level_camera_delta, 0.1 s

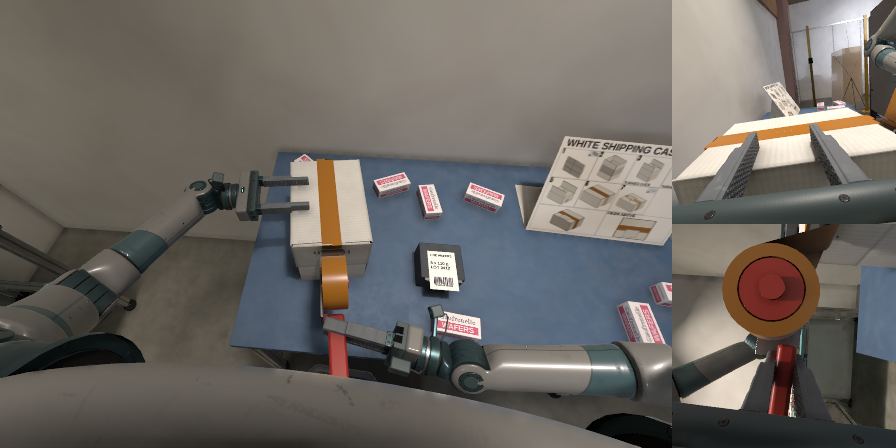R -11 602 138, -96 3 27, 1 100 -10, 22. L -82 614 479, 100 2 7, 7 0 -100, 70. Base. Head 8 58. Camera 1625, 0 85 53, 100 0 0

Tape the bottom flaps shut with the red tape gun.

R499504501501500500492 L500507499500500501500
